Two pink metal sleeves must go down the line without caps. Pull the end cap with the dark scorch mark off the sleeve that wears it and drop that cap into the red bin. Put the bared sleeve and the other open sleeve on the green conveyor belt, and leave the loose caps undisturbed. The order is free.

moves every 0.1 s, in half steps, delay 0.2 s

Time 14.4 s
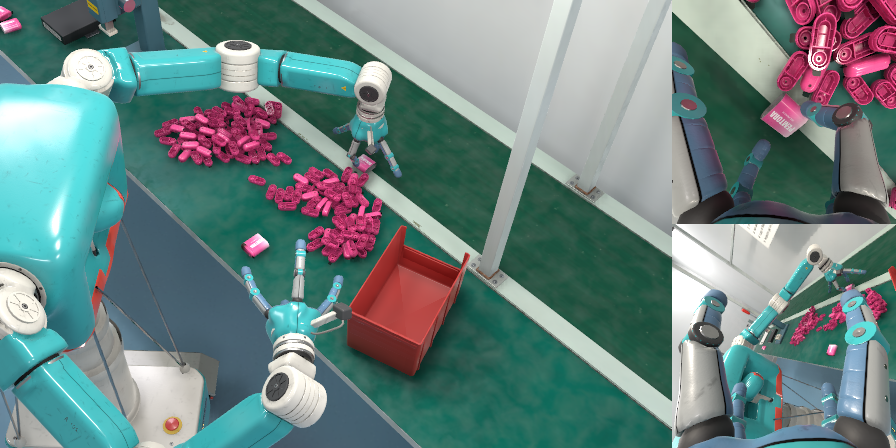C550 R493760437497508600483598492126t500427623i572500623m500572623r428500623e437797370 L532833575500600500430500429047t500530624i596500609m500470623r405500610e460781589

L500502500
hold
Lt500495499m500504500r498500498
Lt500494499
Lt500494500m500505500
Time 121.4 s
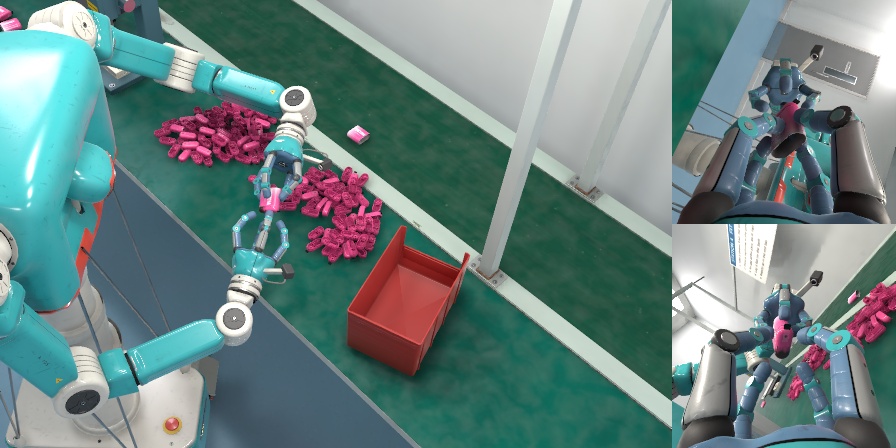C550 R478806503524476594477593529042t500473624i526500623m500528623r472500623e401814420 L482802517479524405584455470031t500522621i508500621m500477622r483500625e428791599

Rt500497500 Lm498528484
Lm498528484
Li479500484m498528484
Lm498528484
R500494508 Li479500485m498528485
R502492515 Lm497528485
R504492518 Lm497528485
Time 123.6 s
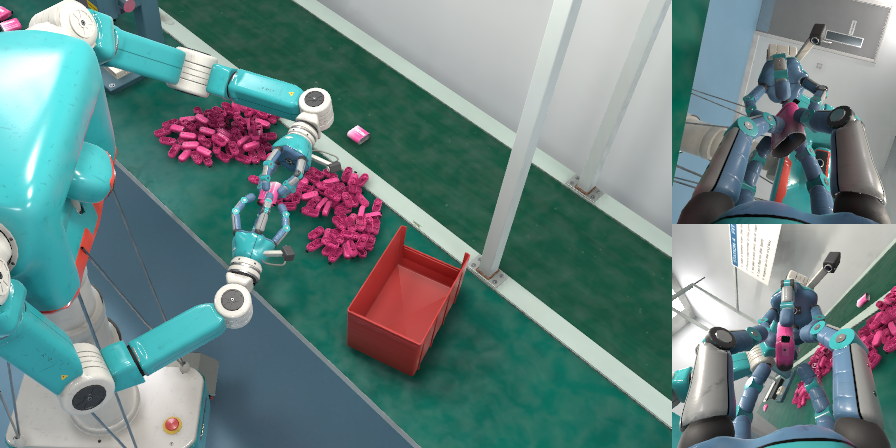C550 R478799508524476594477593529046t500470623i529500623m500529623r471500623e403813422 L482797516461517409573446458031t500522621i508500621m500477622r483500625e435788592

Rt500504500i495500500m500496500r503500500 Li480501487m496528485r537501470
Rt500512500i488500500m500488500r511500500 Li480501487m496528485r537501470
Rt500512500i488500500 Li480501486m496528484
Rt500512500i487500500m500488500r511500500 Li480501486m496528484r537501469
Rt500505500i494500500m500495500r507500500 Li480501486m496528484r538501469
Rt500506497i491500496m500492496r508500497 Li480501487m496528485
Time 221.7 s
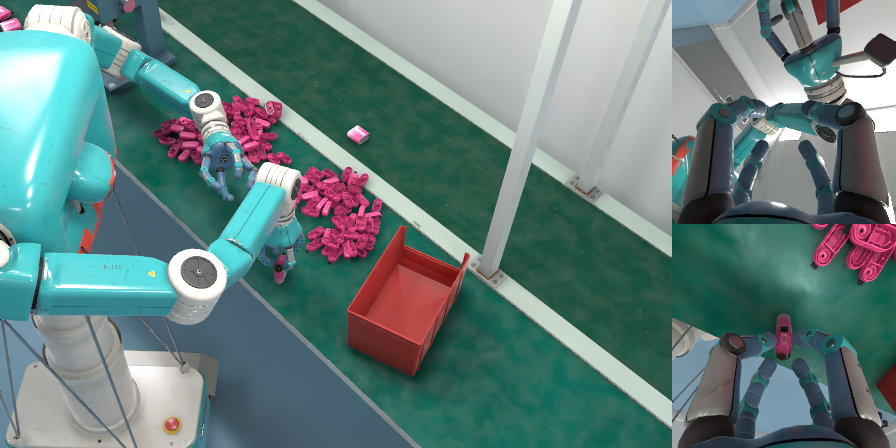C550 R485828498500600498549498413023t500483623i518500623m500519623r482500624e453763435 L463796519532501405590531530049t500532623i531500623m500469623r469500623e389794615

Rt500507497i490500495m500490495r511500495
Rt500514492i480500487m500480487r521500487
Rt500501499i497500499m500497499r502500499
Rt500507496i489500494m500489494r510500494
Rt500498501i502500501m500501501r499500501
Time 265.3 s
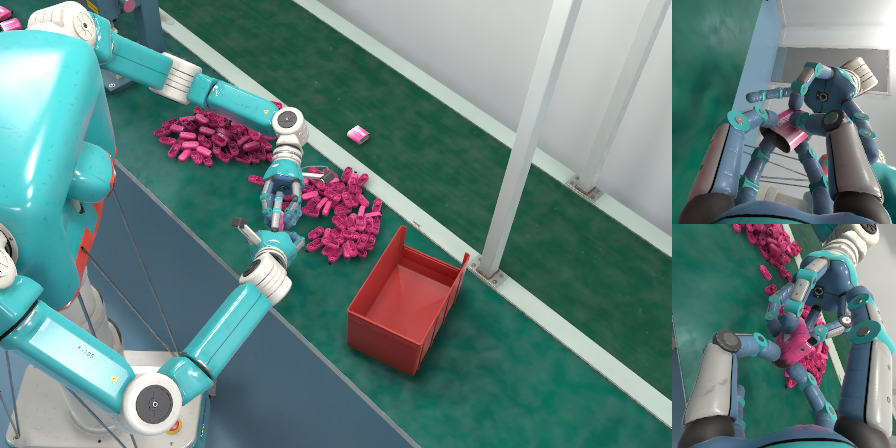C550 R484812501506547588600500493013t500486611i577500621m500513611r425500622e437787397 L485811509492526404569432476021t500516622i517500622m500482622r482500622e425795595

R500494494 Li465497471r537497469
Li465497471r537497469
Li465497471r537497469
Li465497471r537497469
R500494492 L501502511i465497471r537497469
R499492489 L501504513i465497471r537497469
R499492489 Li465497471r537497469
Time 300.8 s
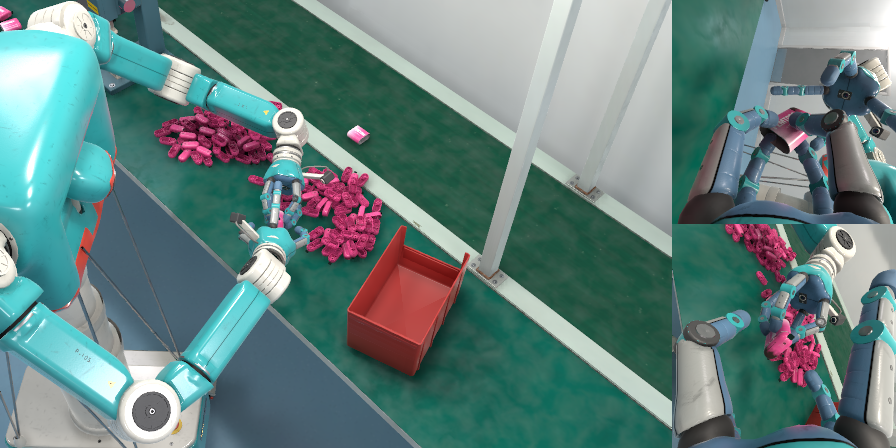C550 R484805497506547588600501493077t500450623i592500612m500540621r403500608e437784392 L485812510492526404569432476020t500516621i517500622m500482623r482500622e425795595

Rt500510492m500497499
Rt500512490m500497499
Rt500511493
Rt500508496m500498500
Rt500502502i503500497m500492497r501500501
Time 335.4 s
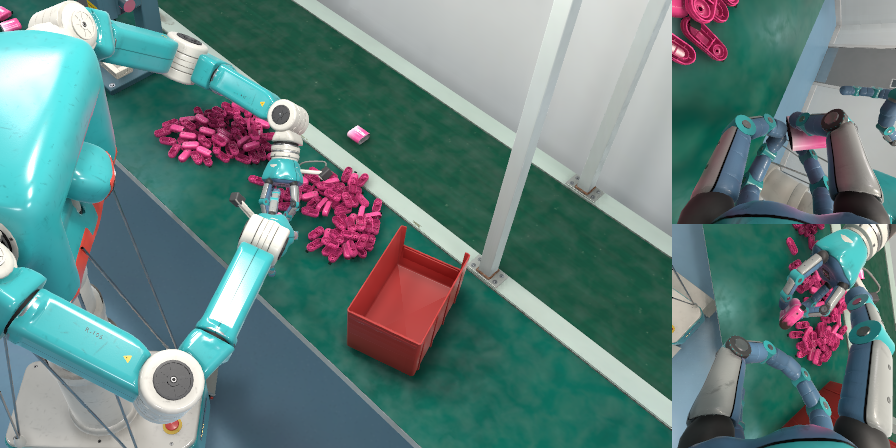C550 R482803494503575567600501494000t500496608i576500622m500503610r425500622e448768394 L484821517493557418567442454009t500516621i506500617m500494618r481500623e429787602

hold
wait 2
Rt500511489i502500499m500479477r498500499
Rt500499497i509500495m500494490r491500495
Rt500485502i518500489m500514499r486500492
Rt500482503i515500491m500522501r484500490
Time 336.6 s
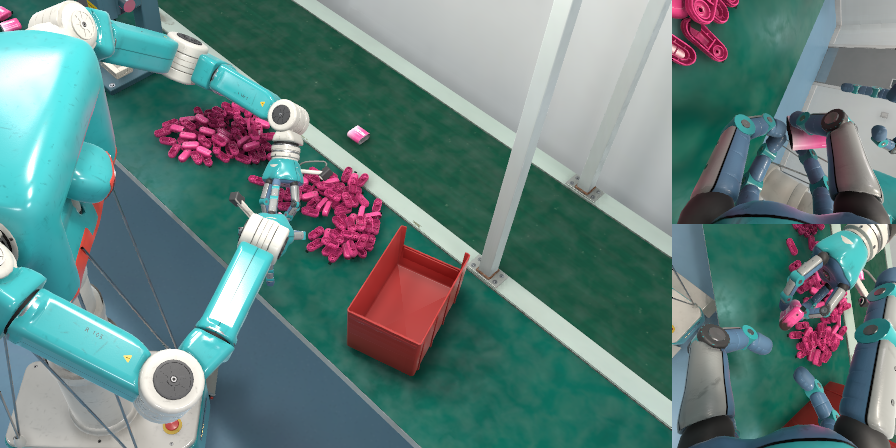C550 R482803494503575567600501494034t500476611i594500611m500524611r405500609e448768394 L485821517493557418567442454010t500517622i506500617m500494618r481500623e429787602

Ri502500498
R499502510
R501512527501498498500
R500518539499496496500i502500498
R501520542499496496500
R501520535i502500498
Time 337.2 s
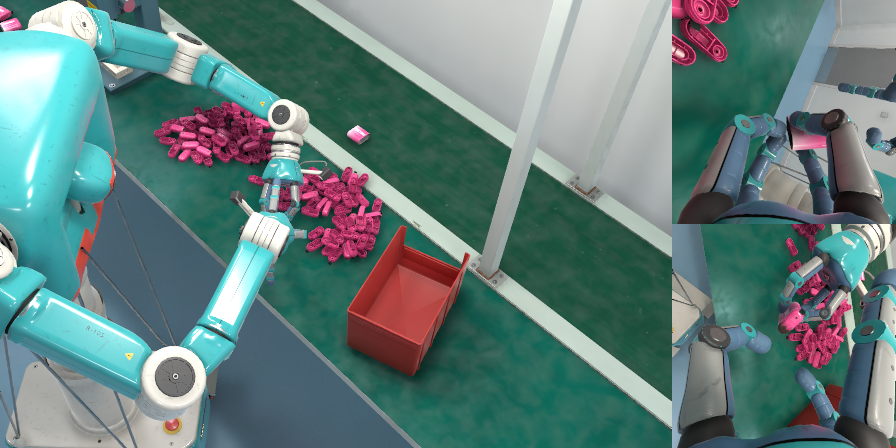C550 R482805497503574567600501494037t500475611i593500612m500525611r404500608e449769396 L485821517493557418567442454010t500517622i506500617m500494618r481500623e429787602

R499518527i502500498
R500514523i502500498
R501514521501498498500i502500498
R499516520
R499516518
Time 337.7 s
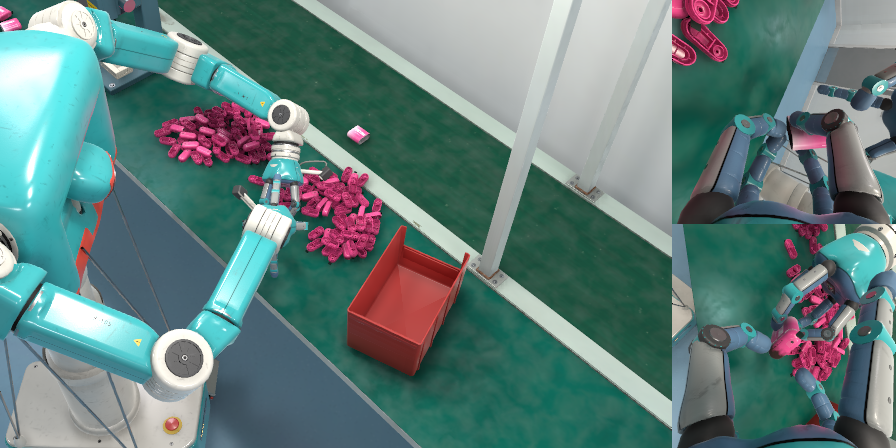C550 R483811505503575566600499496037t500475611i591500613m500525611r404500608e450771405 L485821517493557418567442454010t500517622i506500617m500494618r481500623e429787602

R498510514i504500497
R498502506
hold
R500496500i503500497
Ri503500497
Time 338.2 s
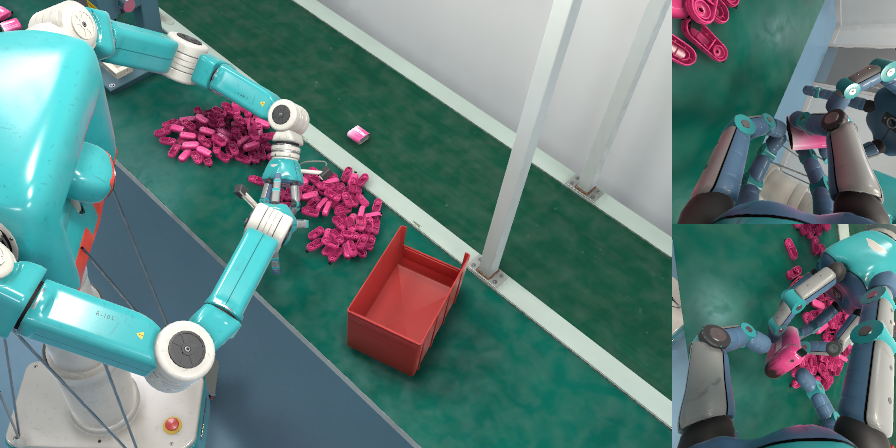C550 R483815510503575566600498497037t500475611i592500613m500525611r404500608e450773409 L485821517493557418567442454010t500517622i506500617m500494618r481500623e429787602

Ri503500497
Rt500505500m500495500
hold
Rt500505500m500495500
Rt500504500m500495500
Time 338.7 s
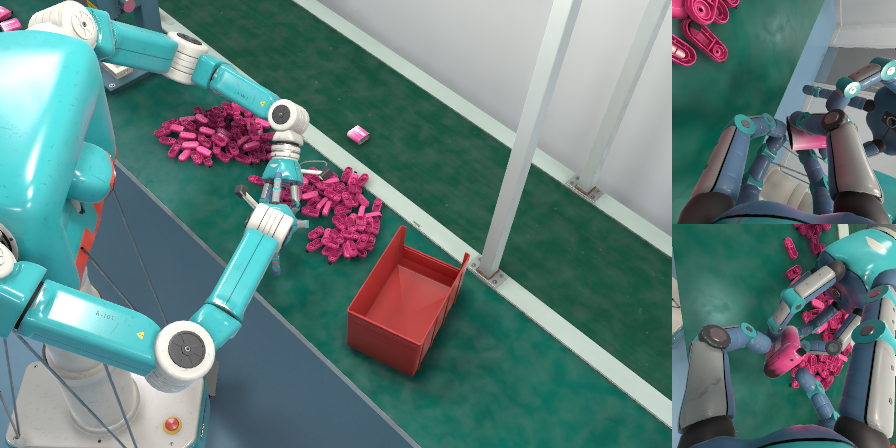C550 R483815510503575567600498497035t500476611i593500612m500524611r404500608e450773409 L485821517493557418567442454010t500517622i506500617m500494618r481500623e429787602

Rt500503500m500495500
Rt500503500m500495500
Rt500504500m500495500
Rt500504500m500495500
Rt500502500m500495500
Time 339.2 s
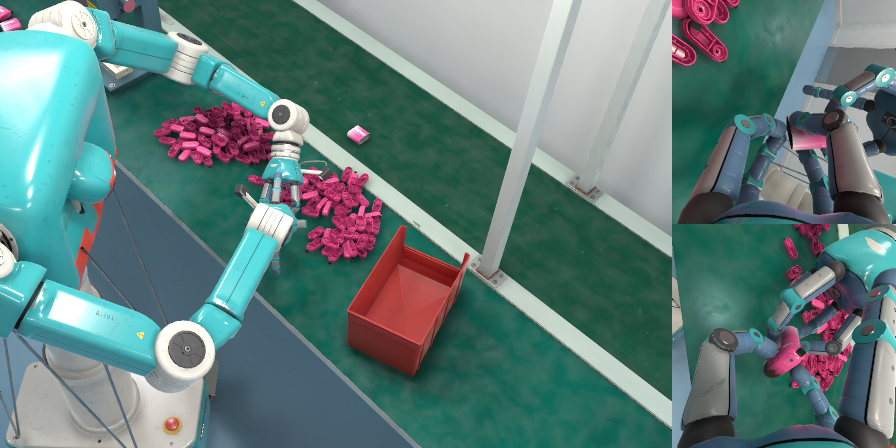C550 R483815510503575567600498497021t500483612i593500611m500517611r404500608e450773409 L485821517493557418567442454010t500517622i506500617m500494618r481500623e429787602

Rt500499499m500497500
Rt500507495i502500498m500490493r502500502
Rt500515488i499500500m500481483r504500503
Rt500519484i497500503m500476476r505500504
Rt500518485i496500503r505500504
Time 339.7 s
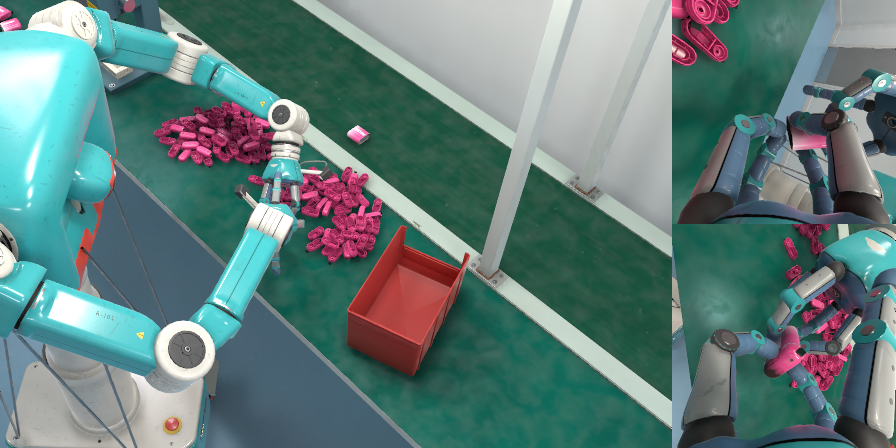C550 R483815510503575567600498497015t500484611i593500611m500512611r404500609e450773409 L485821517493557418567442454010t500517622i506500617m500494618r481500623e429787602

Rt500519485i496500503m500475476r505500504
Ri496500503r505500504
Ri496500503m500475475r506500504
Rr506500504
Rr506500504
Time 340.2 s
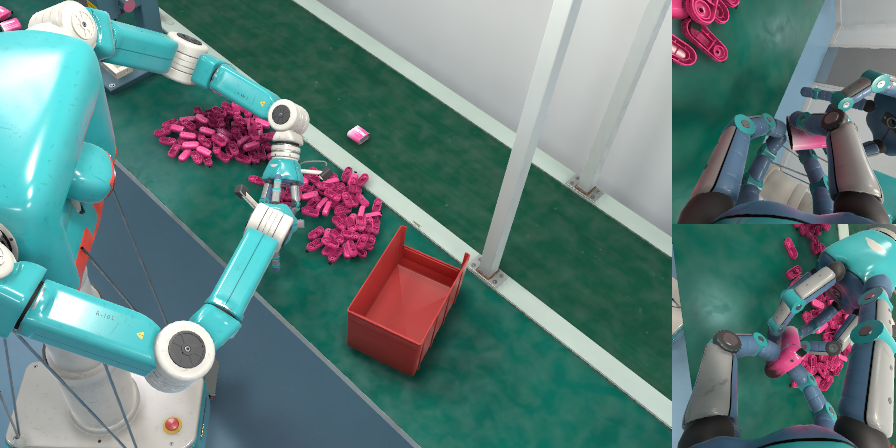C550 R483815510503575567600498497013t500486611i587500616m500512611r411500614e450773409 L485821517493557418567442454009t500517622i506500617m500494618r481500623e429787602

Rr506500503
Rr506500503
R500498500
Rm500474474r505500502
Lt500487493i493500495m500508494r521501488
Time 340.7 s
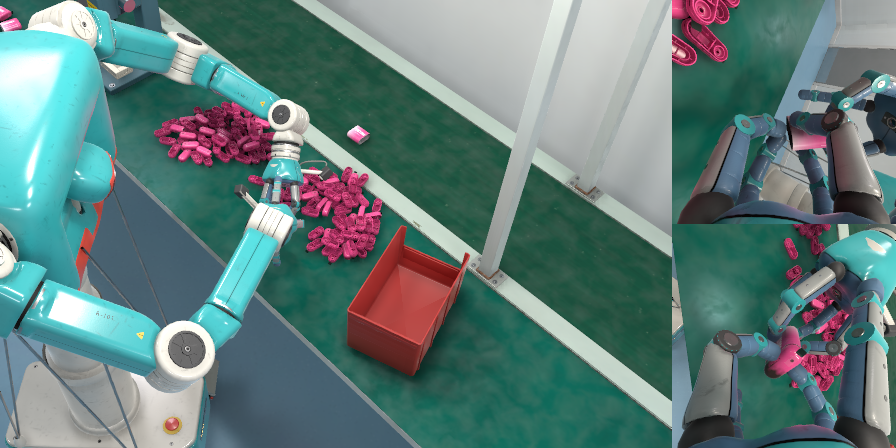C550 R483815510503575567600498497013t500486611i584500618m500513611r421500620e450773409 L485821517493557418567442454009t500517622i506500617m500494618r481500623e429787602

Lt500484491i489500493m500512492r525501485
Lt500482489i486500490m500515489r529501481
Lt500485491i488500492m500513491r524501486
Lt500495498i496500498m500504498r509500497
Lt500501500i501500500m500499500r499500500
Lt500503500i503500500m500497500r498500500
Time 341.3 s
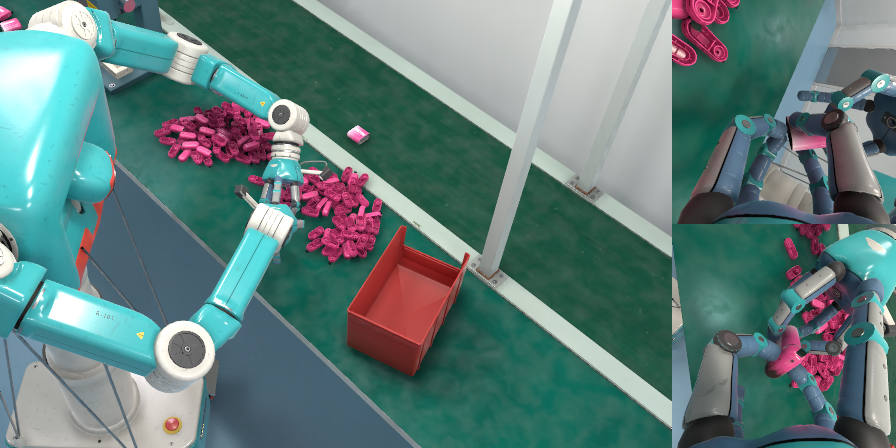C550 R483815510503575567600498497013t500487611i584500618m500513612r425500621e450773409 L485821517493557418568442454008t500516621i505500616m500494617r481500623e429787602

Lt500503500i503500500m500497500r497500499
Lt500504500i504500500m500496500r496500499
Lt500507501i511500504m500489503r494500500
Lt500508501i513500505m500487504r496500500
Li513500505m500487505
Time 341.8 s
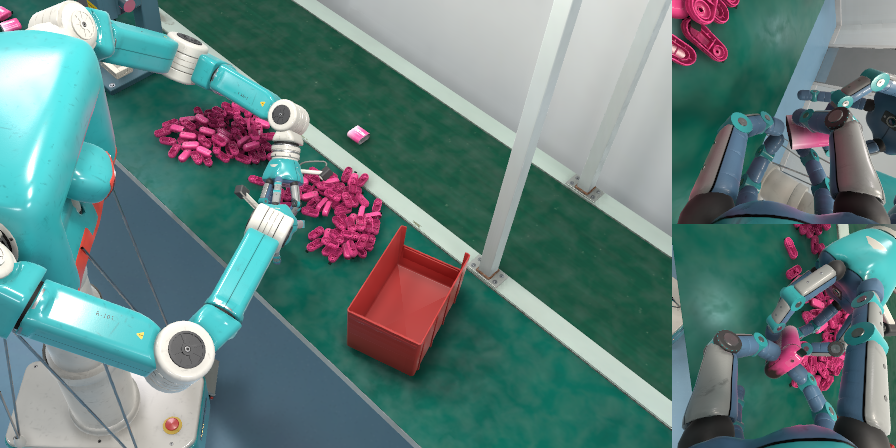C550 R483815509503575567600498497013t500487611i584500618m500513612r425500621e450773409 L485821517493557418567442454017t500521622i509500617m500490618r477500623e429787602

Lt500501500i509500503
Lm500495502
R498496499 Li503500501
Lm500498500
L498494499494500500500
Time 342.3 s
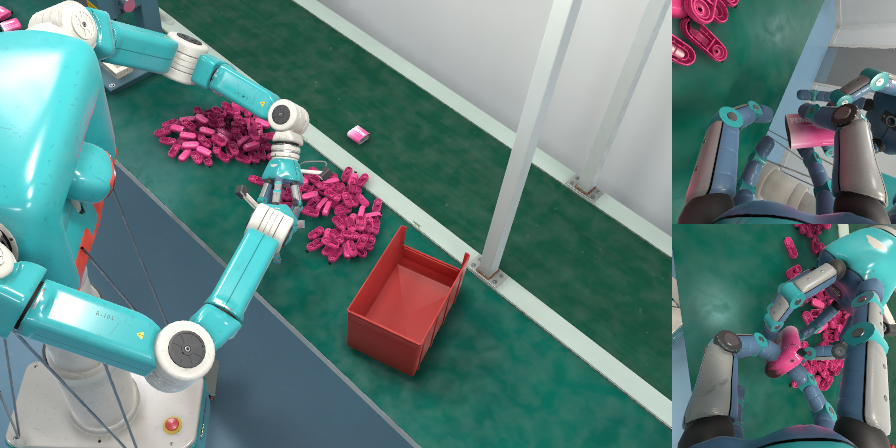C550 R483815510503575567600498497013t500487611i584500618m500513612r425500621e450773409 L485821517493557418567442454038t500527623i524500623m500476623r474500623e429787602

L498492499485498500500i501500500
L499492498479498501500
L499492498473498499500
L497490497471496500500
L497490497468496502500
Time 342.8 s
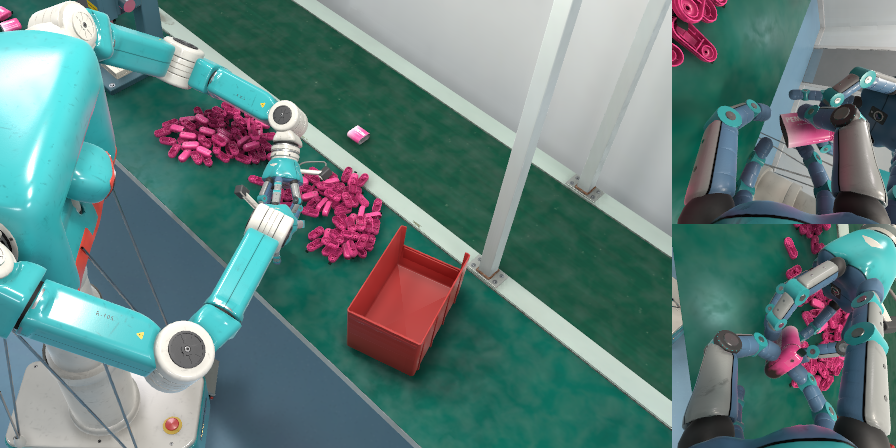C550 R483815510503575567600498497013t500487612i584500618m500513612r425500621e450773409 L485819516493546412568437462039t500527623i526500623m500474623r474500623e427789601

L497490495471498500500
L497492495473498499500
L499492498479498501500
L499492498485498500500
Rt500517485m500474472
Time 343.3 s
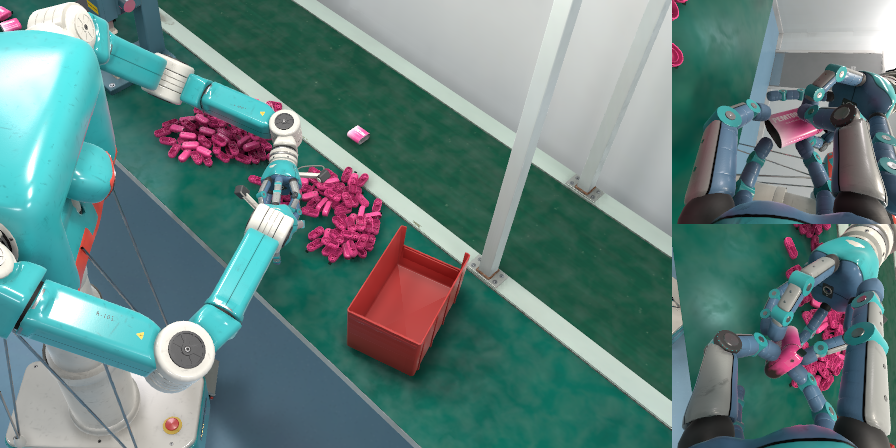C550 R484815509503575567600498497013t500487612i584500618m500513612r425500621e450773409 L484817515496521402569430482039t500527623i526500623m500474623r474500623e421797597

hold
L500496500498500499500
hold
L498496499500500500500
Lt500497500i496500500m500504500r503500500
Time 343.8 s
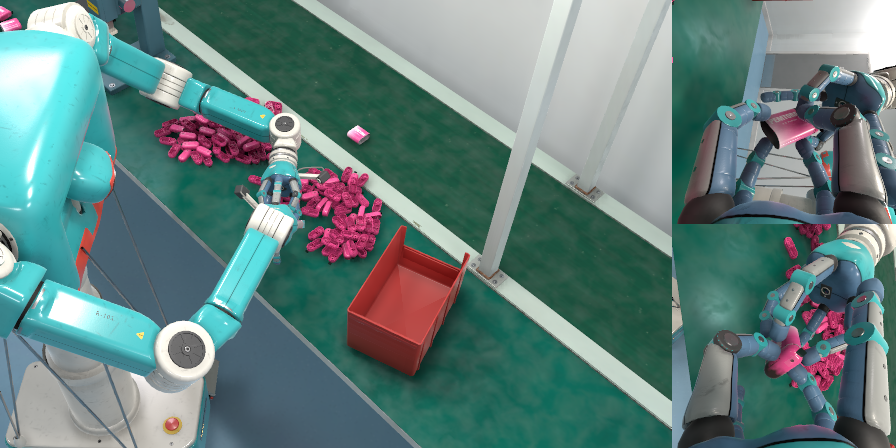C550 R483815509503575567600498497013t500486612i584500618m500513612r425500621e450773409 L484817515496516401569429486039t500527623i526500623m500474623r474500623e420799595

Li495500500r504500500
Lt500497500m500505500
Lt500497500i495500500m500505500r504500500
Lt500497501i499500500m500505500r504500501
Lt500497501i501500500m500505500
Lt500496501i501500500m500501500r504500501
Lt500499500r506500500
Lt500493497i489500496m500510496r510500496
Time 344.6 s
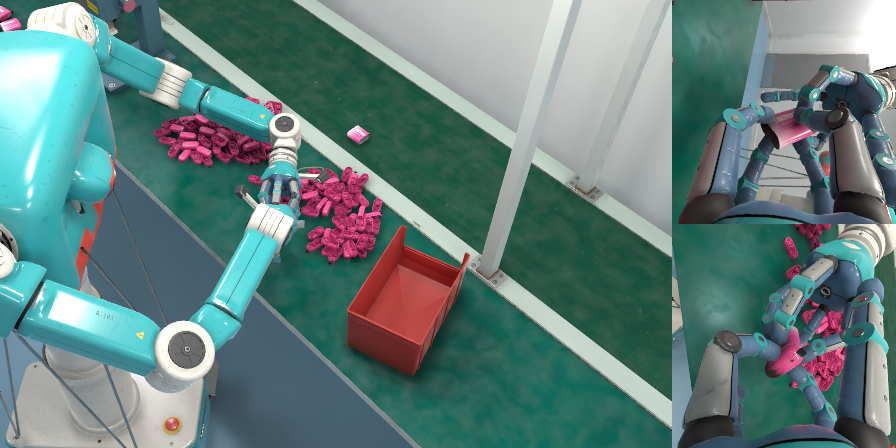C550 R483815509503575567600498497013t500486612i584500618m500513611r425500621e450773409 L484817515496516401569429486027t500521624i523500623m500481624r479500624e420799595

Lt500482490i473500485m500527484r525500484
Lt500472482i462500472m500537471r536500471
Lt500471480i461500470m500538469r537500468
Lr537500469
Lt500473481
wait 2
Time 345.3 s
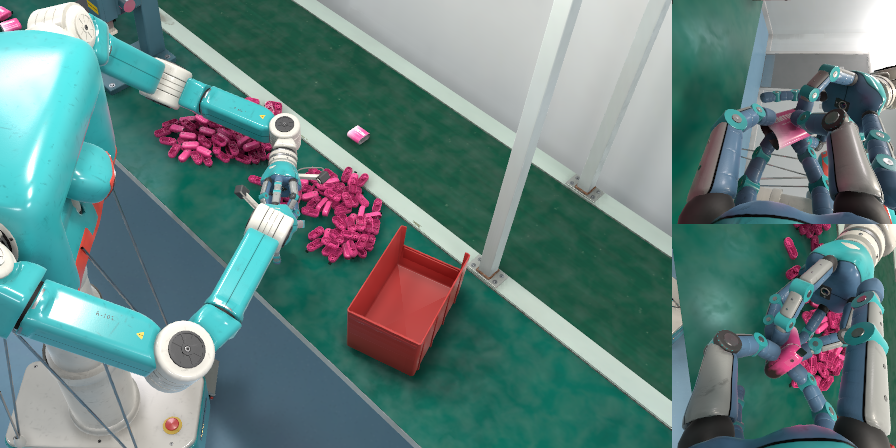C550 R483815510503575567600498497013t500487612i584500618m500513612r425500621e450773409 L484817514496516401569429485021t500518622i520500622m500483622r483500623e420799595

hold
hold
R499492496 L498500506
R498490493 L498504508
R498490493
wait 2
R500488494 L502504509
R500486492 L501506511
hold
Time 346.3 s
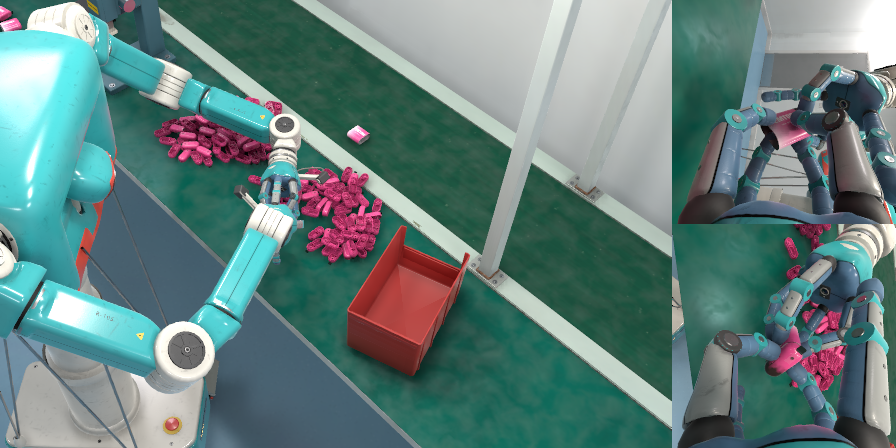C550 R483815509503575566600498497013t500486612i584500618m500512612r425500621e450773409 L484817515496516401569429486021t500518622i520500622m500483622r483500623e420799595

Rt500518485m500473471 L499506510
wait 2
R500488492 L499506512
R500486492 L499508512
Rt500519483m500472469
hold
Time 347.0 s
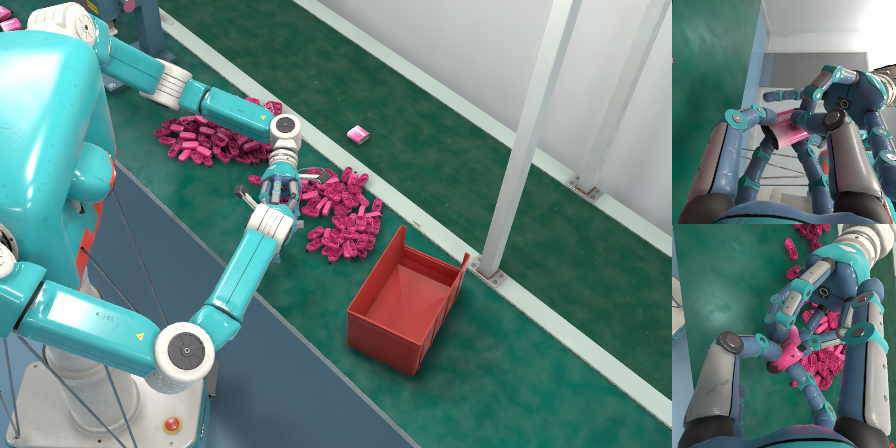C550 R483814509503574567600498498011t500488612i584500618m500512612r425500621e450773409 L484817515495515401569429486021t500518622i519500622m500483623r483500623e420799595

hold
R501486490 L501508513
R501484490 L500510515
hold
Rt500520481m500472471
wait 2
R501484488 L500512516
hold
R501484488498502499500
hold
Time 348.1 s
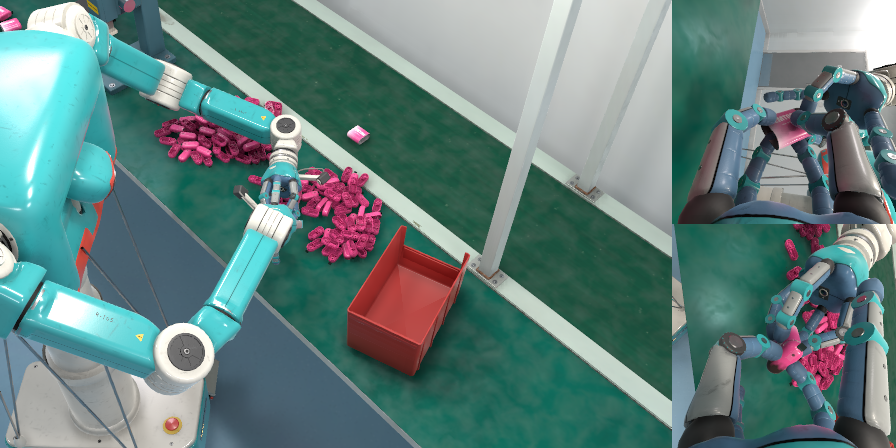C550 R483814509503574567600499498010t500489614i584500618m500512613r425500621e450773408 L484817515495514401569429486021t500518622i519500623m500483623r483500623e420799594

hold
R503484488499496504500
R503484488498494508500
R503484490495498505500
R501482490490502499500
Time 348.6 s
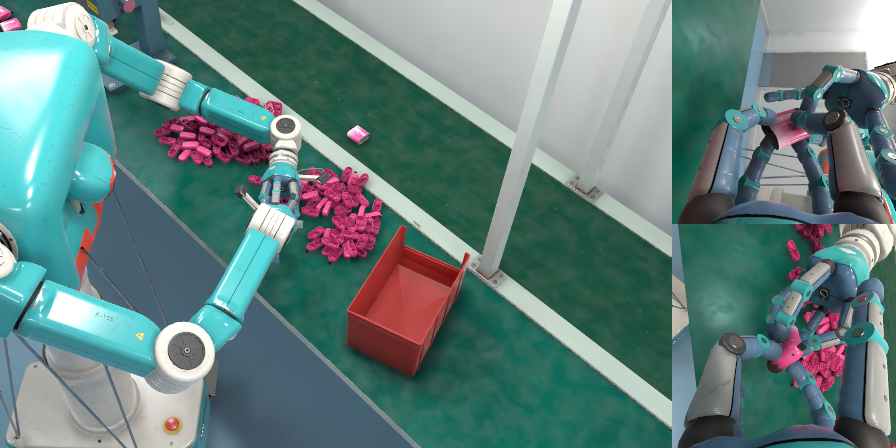C550 R483814509500575566600501499010t500488614i584500618m500512613r425500621e450773409 L484817515495514401569429486021t500518622i519500623m500483623r483500623e420799594

R501484490491506494500
R501484490495510488500t500521478m500470469
R501484488503510488500e499494475
R501486488509508490500e493502471
R501486488511502497500e492506475
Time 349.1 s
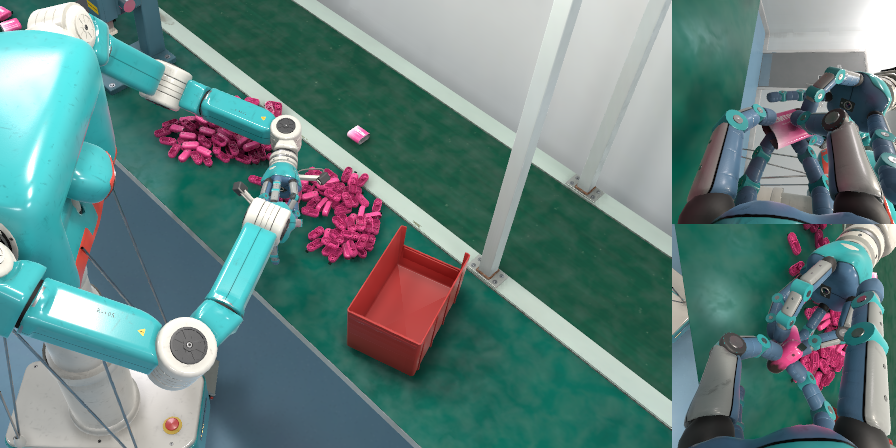C550 R483814509505577563600497495010t500489614i584500618m500512614r425500621e451771409 L484817515495514401569428487021t500518622i519500623m500484623r483500623e420799594

R503486488512496503500
R505484491508492508500
R503484490505488512500
R502484492497490512500
R500484492492492508500
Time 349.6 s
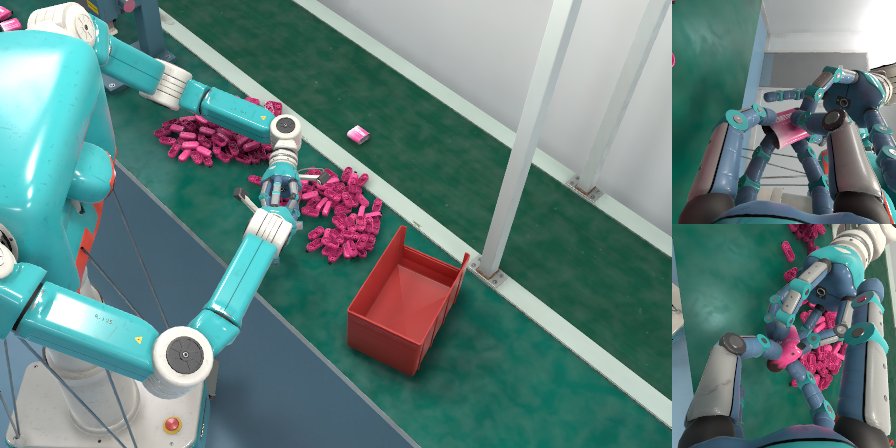C550 R483814508502572569600499498010t500488615i584500618m500512614r425500621e449773407 L484817515495515401569429486021t500518622i519500623m500484623r483500623e420799595

R502484492495496505500t500521479m500469465
hold
hold
R500488494 L499506510
R499490496 L498502508
R499494498 L497500503
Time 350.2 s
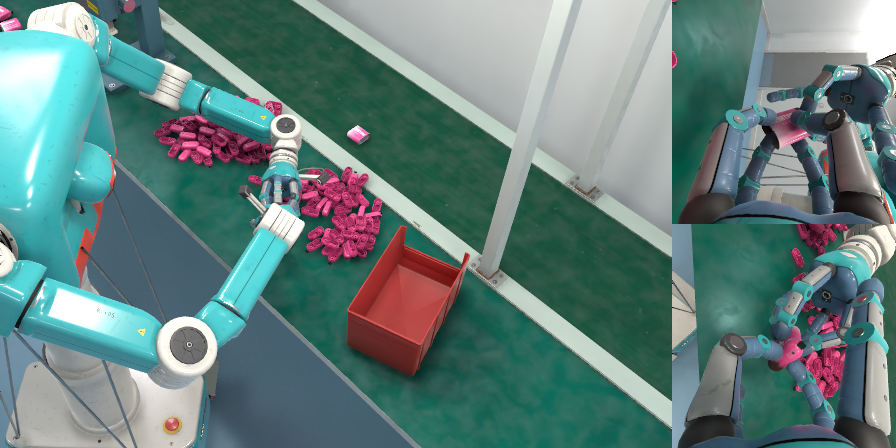C550 R483814508494574567600506503010t500489614i584500618m500513616r425500621e451771410 L484818515495515401569429486021t500518622i519500623m500484623r483500623e420799595

R498496499 L498498501
L498496501
hold
Rt500520480m500469464
hold
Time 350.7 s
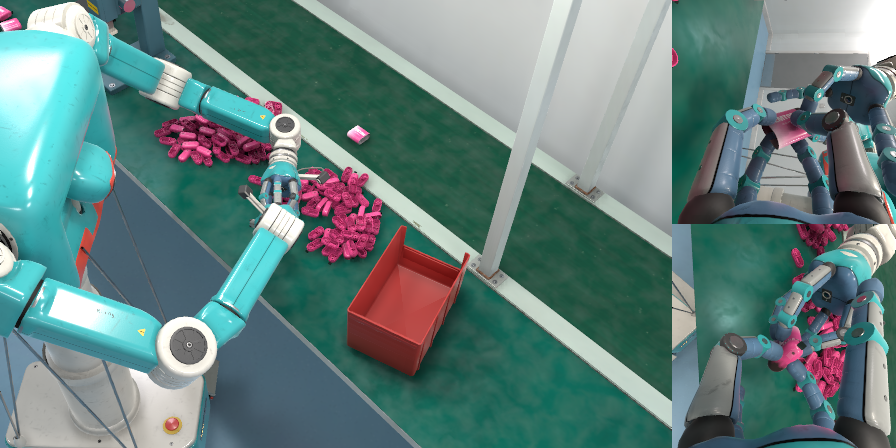C550 R483814508494574567600506503010t500489614i584500618m500513616r425500621e451771410 L484818515496516401569429486021t500518622i519500623m500484623r483500623e420799595

Rt500516486m500473474
Rt500506496m500489493
Rt500499500m500501500
Rt500498500m500502500
Rt500496500m500504500
Rt500495500m500505500
Rt500490498i506500496m500512498r491500495
Rt500489498i505500496m500517496r485500492
Rt500492498i509500493m500517496
Rm500515497r490500494
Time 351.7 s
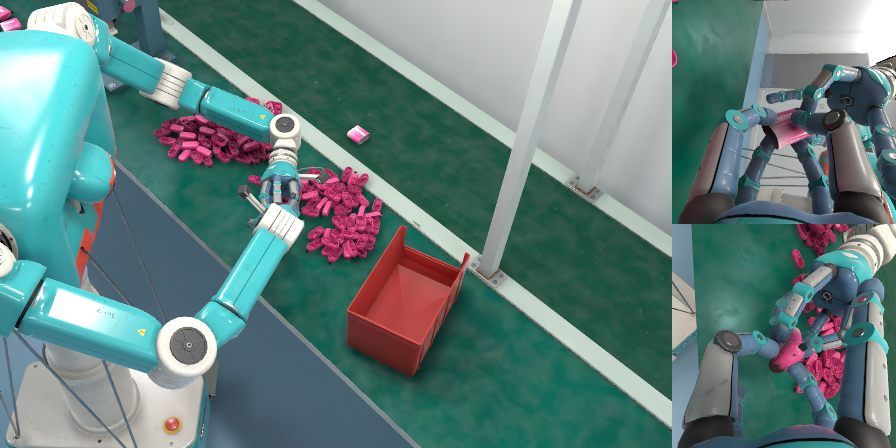C550 R482814509494574567600506503019t500483614i585500618m500515614r424500621e451772410 L484817515496516401569429486021t500518622i519500623m500484623r483500623e420799595

R508492494499502498500t500499499m500513498r492500494
Ri503500497r494500495
R510492492i503500497m500511501
Ri503500497
R511490491i507500494m500510502r498500499
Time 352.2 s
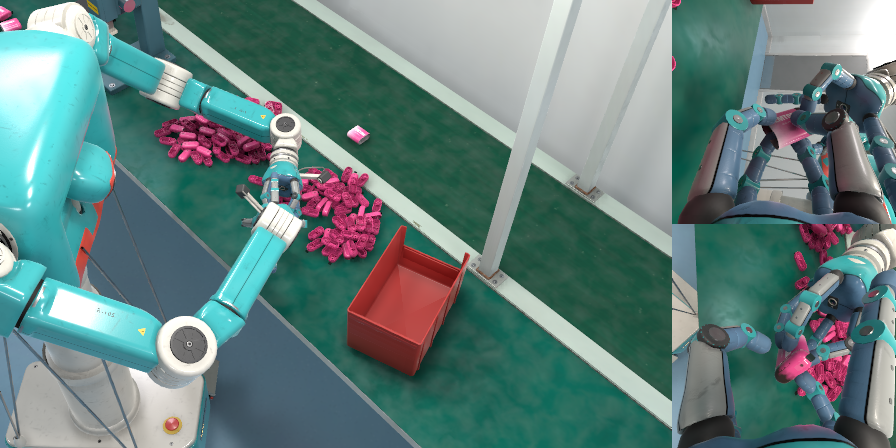C550 R481814509493574566600506504036t500475611i592500612m500524608r406500611e451772410 L485817515497516401569429487021t500518622i519500623m500484623r483500623e420799595

R511480482m500510503
R510468472500506500500i506500495m500510503
R506468471500512506500i502500498m500505502
R496478482499518510500m500495501r499500499
R497482489500522515500m500492500
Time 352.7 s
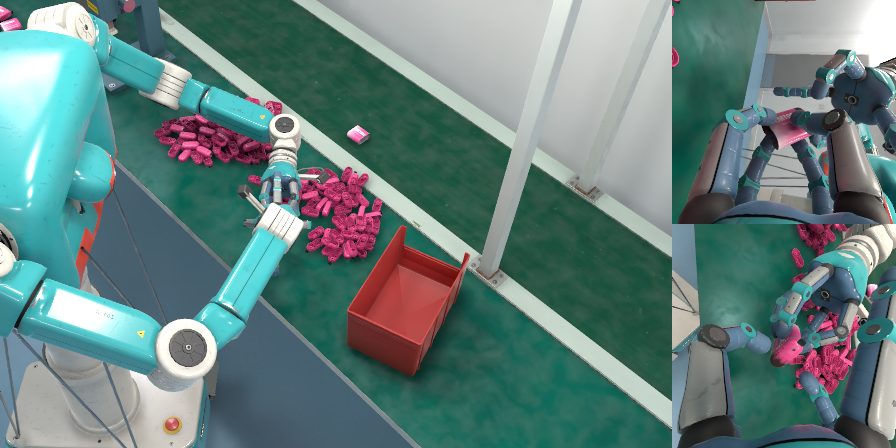C550 R483812506494574566600506502044t500475611i596500608m500532611r404500609e451770407 L484818515496516401570430486021t500518622i519500623m500484623r483500623e419799595

R496482491499526518500
R497486489499528520500
R498488491501528521500
R498488491501528521500m500499500
R496488493499526518500e501492488
